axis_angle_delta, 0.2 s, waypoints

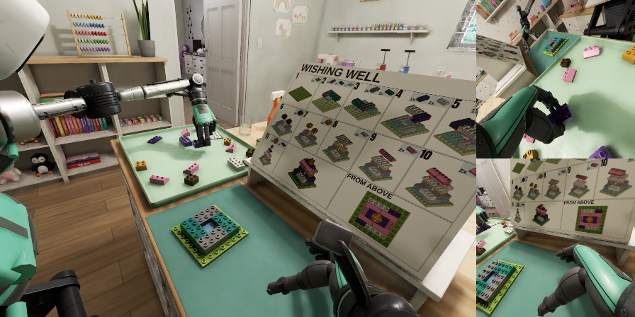R 463 -292 63, 0 70 -72, 100 0 0, 96, tips 15 -12 123, 21 106 124, 4 106 125, -13 107 122, -28 104 102. L 656 246 52, 0 0 -100, 32 95 0, 26, tips 15 -26 124, 23 -67 125, 6 -67 125, -10 -42 56, -22 -41 51. Camera 222 -382 393, 63 62 -48, 72 -70 4

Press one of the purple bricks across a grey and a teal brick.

right position: 0.0 0.0 0.0; rotation: -0.98 -0.14 0.16 0.7
left position: -2.8 -4.3 2.0; gripper: 1.2; thumb: 0.1 -2.2 -0.7; index: -0.1 1.2 -0.3; middle: -0.1 1.1 -0.4; ring: 0.0 0.0 0.0; little: 0.0 0.0 0.0
